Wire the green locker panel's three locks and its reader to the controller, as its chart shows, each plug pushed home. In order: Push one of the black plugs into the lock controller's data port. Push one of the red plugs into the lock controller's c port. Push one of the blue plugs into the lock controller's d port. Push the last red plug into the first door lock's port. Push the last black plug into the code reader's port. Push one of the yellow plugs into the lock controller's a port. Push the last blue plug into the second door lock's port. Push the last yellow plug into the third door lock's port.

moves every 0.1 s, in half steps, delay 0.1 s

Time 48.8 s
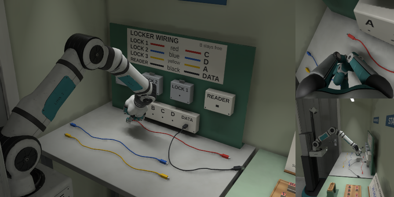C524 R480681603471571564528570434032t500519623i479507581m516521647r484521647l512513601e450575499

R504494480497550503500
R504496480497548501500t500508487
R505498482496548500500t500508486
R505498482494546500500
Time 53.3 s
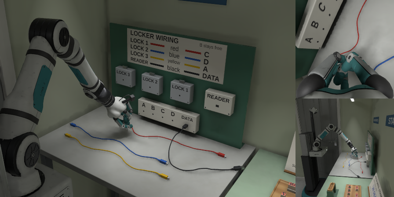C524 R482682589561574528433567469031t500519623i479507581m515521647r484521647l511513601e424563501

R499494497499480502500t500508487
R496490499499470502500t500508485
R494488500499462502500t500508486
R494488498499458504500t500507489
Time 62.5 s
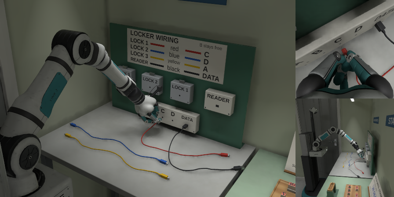C524 R513682597557577529468554422015t500519622i479507581m511508642r489508642l511513601e439574505

R506498502
R506498502500502500500
R506498502
R503498503
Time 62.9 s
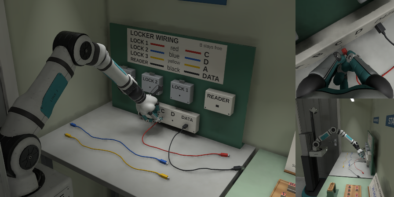C524 R514682597557577528466553422015t500519622i479507581m511508642r489508642l511513601e440574506

R505498504
R507498505
R509498505
R509498505
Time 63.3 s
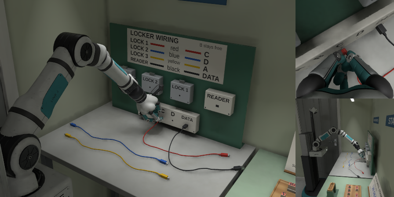C524 R514683599557577528466553422015t500519622i479507581m511508642r489508642l511513601e440576506

hold
hold
hold
Rm503505500r497505500
Rt500508485m502506500r498506500
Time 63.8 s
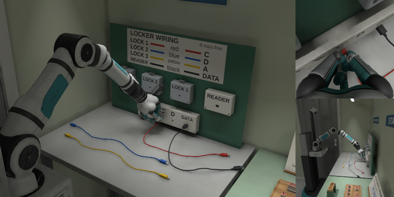C524 R515683599557577528466553422015t500519622i479507581m511508642r489509642l511513601e441576507

Rm501507500r498506500
Rt500508488m501507499r499507499
Rm502506499r499506499
Rm503505499r498506499
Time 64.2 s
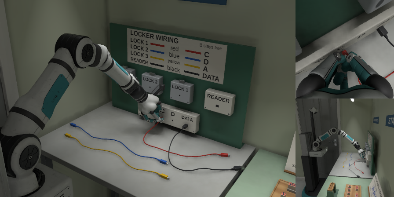C524 R516683600557577528466553422025t500519622i479507581m513515641r486516641l511513601e441576507

Rm505504499r495505500
Rt500508487m505505502r496504502
Rt500508485m501502503r500500502
Rt500508486m497498502r503497501
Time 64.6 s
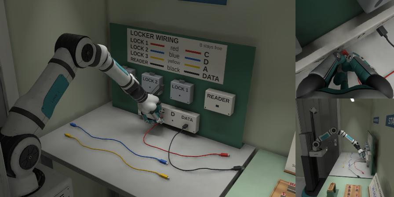C524 R516683600557577528466553422033t500519623i479507581m517520640r482522641l511513601e441576507

Rt500507488m496497501r504497501
Rm497499502r503498502
Rt500508488r501500502
R498498493501500498500t500508486m500501502r500501502
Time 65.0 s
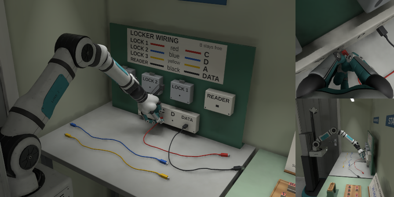C524 R515683600557577528466553422029t500519622i479507581m515519643r485520644l511513601e441576507

R495498490503498497500t500508485m501502502r499502502
R494496487506498496500
R495498485506498496500t500508488
R494500487506498496500
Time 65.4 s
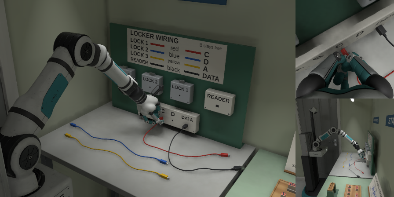C524 R515682598559575531468556424032t500519621i479507581m516521646r484521646l511513601e440574505

R494502487505498498500
R495500490505498498500
R496500488t500508487
R497498492503498499500t500508485
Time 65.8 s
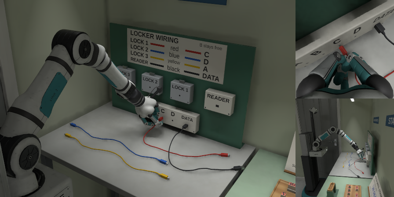C524 R513683596560573534471559425032t500519623i479507581m516522646r484522646l511513601e439573504

R500498496t500508484
hold
Rt500508488
Rm496495501r504495501
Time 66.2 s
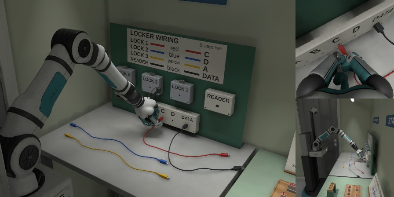C524 R513683595560572536472560425032t500519621i479507581m516522646r484522646l511513600e439572504

hold
Rr504495500
Rt500508487m497495500r503495500
Rt500508486m497495500r503495500
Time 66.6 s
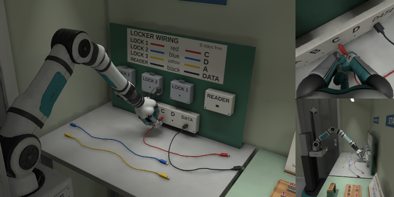C524 R513683595560572536472560425024t500519623i479507581m512517647r488517647l511513601e439572504

Rt500508484m497495500r503495500
Rt500508485m496495500r504495500
Rt500508488m495494498r504495499
Rm495493497r504495499
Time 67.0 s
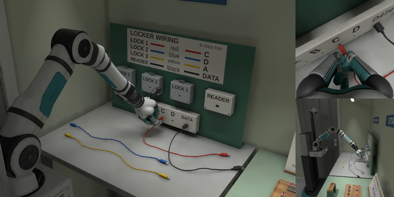C524 R513683595560572536472560425018t500519621i479507581m509512648r490513648l511513601e439572504

Rm494492496r505495498
Rm493492496
Rt500508487m492493496r505496498
Rt500508485m491493494
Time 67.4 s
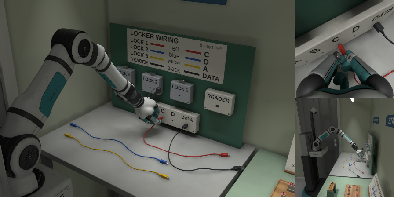C524 R513683595560572535472560425012t500519623i479507581m507507647r491510648l511513601e439572504

Rt500508486m489492492
Rt500507489m489492492
Rm490492492
hold
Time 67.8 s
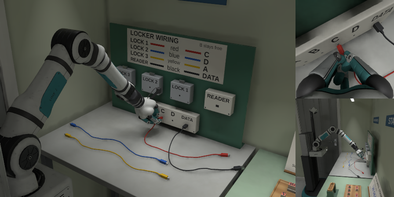C524 R513683595560572535471560425008t500519622i479507581m502505644r493509648l511513601e439572504

R500498504
R500500506
R502498511
R506498513t500508484m501499500
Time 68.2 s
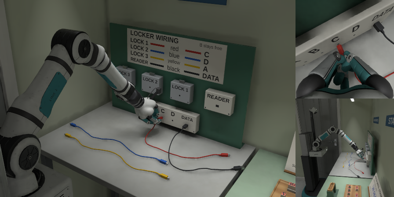C524 R513683595560572535471560425007t500519622i479507581m502504644r494509648l511513600e439572504

R507496516t500508485m501498500
R509496516t500507488m501495499
R506496511m498492497
Rm494492496
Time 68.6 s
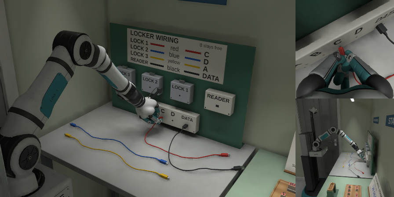C524 R514684597560572535471560425011t500520621i479507581m507504646r495512649l511513600e440574505

Rt500507488m490494494
Rt500507487m487496493
Rt500508486m488500495
hold
